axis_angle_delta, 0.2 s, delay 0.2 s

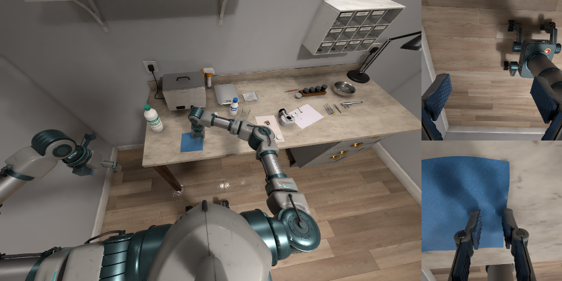R 536 -2 924, 0 0 -100, -6 -100 0, 26. L 316 386 1116, 0 0 -100, 0 -100 0, 96. Base. Camera 72 -5 1668, 51 -7 -86, -14 -99 0

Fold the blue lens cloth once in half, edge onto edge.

right position: 0.0 0.0 -0.9
left position: 0.0 0.0 0.0
base: 0.0 0.0 0.0
